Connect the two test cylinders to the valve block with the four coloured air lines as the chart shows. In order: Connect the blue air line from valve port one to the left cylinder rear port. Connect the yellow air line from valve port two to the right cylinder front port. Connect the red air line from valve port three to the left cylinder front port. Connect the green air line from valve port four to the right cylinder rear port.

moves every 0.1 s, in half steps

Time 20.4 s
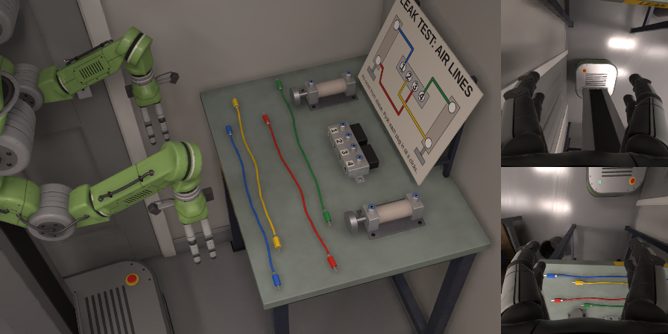C550 R447797452500600501469499595126t518426647i518574647m482574647r482426647e376760442 L413796542499600501531501405126t518574647i518426647m482426647r482574647e340756535

R498498501 L498500501
hold
hold
R498500499 L498498499
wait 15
R498504501 L498504501
R498518501e500518500 L498518501e500518500
R498534501e500536500 L498534501e500534500
R498548501e500548500 L498548499e500548500
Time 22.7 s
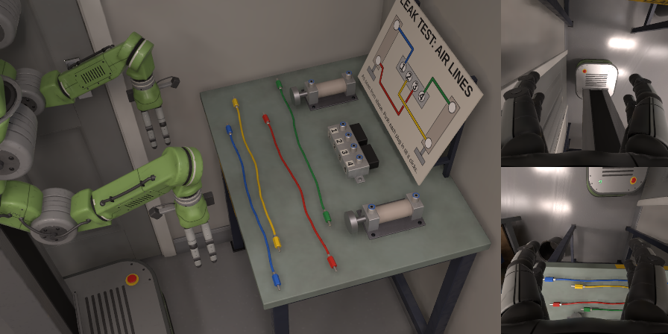C550 R447802452500600501469499595126t518426647i518574647m482574647r482426647e376764442 L413801542499600501531501405126t518574647i518426647m482426647r482574647e340760535

R500550500e500550500 L500552500e500550500
R500550500e500550500 L500550500e500550500
R498546499e500548500 L498544501e500546500
R498540499e500544500 L498540499e500544500
R498530501e500534500 L498530499e502538501
